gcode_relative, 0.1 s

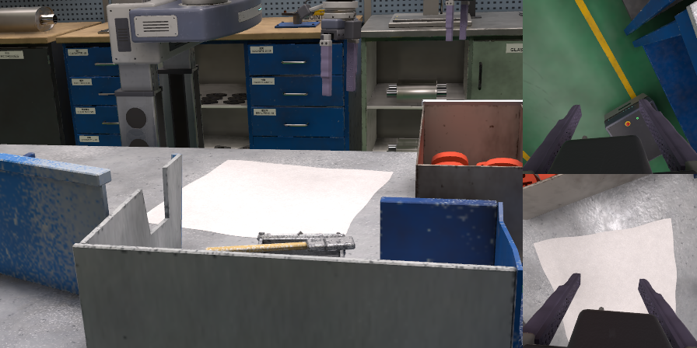R 499 -710 243, -2 -9 -100, -42 -90 9, 80. L 739 -9 244, -1 -9 -100, -42 -90 9, 80. Camera 699 -2167 550, -24 92 -31, 97 23 -5

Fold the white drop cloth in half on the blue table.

T1 G91 G1 X0.7 Y-8.1 Z0.1 A-1.0 B-0.2 C-2.9 S80.0
T2 G91 G1 X-6.4 Y-20.6 Z0.1 A-0.6 B-0.7 C-3.3 S80.0
